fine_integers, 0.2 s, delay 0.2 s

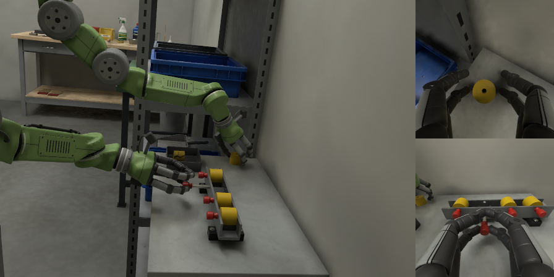R 458 -4 70, 97 2 -26, 2 -100 0, 0, tips 18 -3 145, 18 6 146, -18 12 146, -18 -14 146. L 655 302 31, 49 30 -82, 52 -86 0, 56, tips 18 36 147, 18 -36 146, -18 -36 147, -18 36 146. Base. Camera 385 -844 472, 13 94 -32, 99 -10 11
45803,-430,7037,-24843,-270,-19030,0,1843,-297,14518,1842,587,14585,-1842,1224,14562,-1842,-1413,14601,65519,30171,3068,-27480,-7644,-8694,5566,1842,3582,14654,1842,-3584,14634,-1842,-3621,14670,-1842,3567,14624,0,0,0

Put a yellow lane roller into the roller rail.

45831,-435,7029,-24834,-252,-19018,0,1843,2671,12324,1842,-3581,11146,-1842,-3161,11309,-1842,3073,11355,65506,30156,3060,-27484,-7642,-8689,3689,1842,2380,14563,1842,-2251,14493,-1842,-2235,14529,-1842,2270,14484,0,0,0
